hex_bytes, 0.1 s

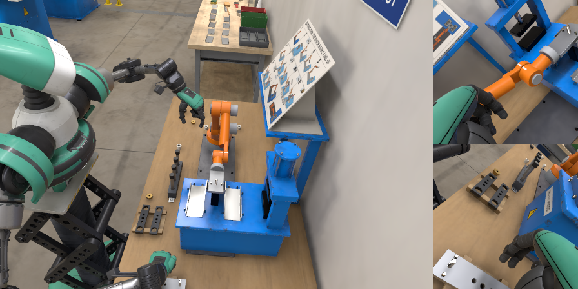R -129 913 432, 0 100 0, 6 0 100, 50, tips 15 14 125, 23 79 126, 6 79 125, -10 40 66, -21 39 59. L -54 659 906, 1 100 0, -95 1 30, 35, tips 15 -12 124, 15 -81 125, 6 -44 74, -10 -40 66, -21 -39 60. Base. Camera 1005, 4 64 76, 100 -6 0

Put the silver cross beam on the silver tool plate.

7FC80883A80080080079A800800800800800800800800800800800800800800800800800800800800800A22800800800800800800800800800800800800800800800800800800
